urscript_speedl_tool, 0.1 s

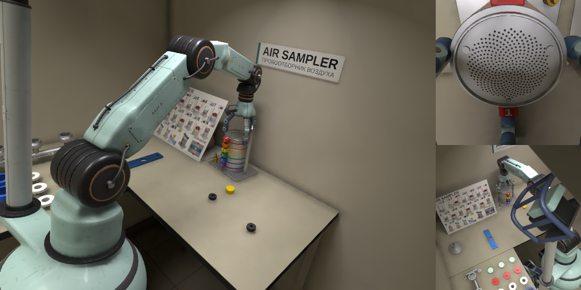R 138 426 998, 0 100 0, -18 0 98, 111, tips 0 -64 147, 56 31 148, -54 30 148. Base. Camera 586, 4 43 90, 99 -10 0

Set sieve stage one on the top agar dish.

speedl(in_tool([0.000, 0.000, 0.000, 0.00, 0.00, 0.00]), a=5)
rq_move(40)
set_thumb([0.000, -0.045, 0.000])
set_index([0.031, 0.023, -0.003])
set_middle([-0.032, 0.022, -0.002])
set_base([0.000, 0.000, 0.00])
